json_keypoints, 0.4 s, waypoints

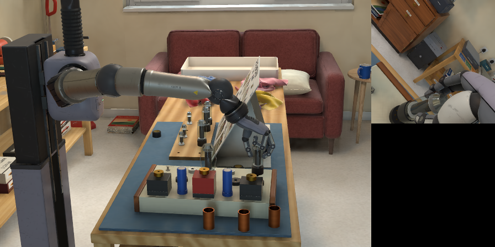R 656 -376 144, 0 1 -100, 100 0 0, 23, tips 13 23 104, 20 58 105, 5 58 105, -8 36 47. Base. Camera 669 -1846 718, -13 94 -31, 99 13 -3
{"arm": {"points": [655.2, -376.7, 263.6, 634.2, -375.8, 143.5, 677.2, -375.8, 143.7], "thumb": [12.9, 22.6, 104.3], "index": [19.7, 58.4, 105.0], "middle": [5.2, 57.9, 104.7], "ring": [-8.4, 36.5, 46.8]}, "base": [0.0, 0.0, 0.000]}

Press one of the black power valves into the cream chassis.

{"arm": {"points": [657.5, -374.7, 254.2, 643.4, -376.3, 134.2, 671.4, -376.3, 134.2], "thumb": [14.6, 36.9, 100.2], "index": [18.5, 50.1, 103.0], "middle": [5.2, 51.9, 102.7], "ring": [-8.4, 36.6, 46.8]}, "base": [0.1, 0.0, 0.000]}
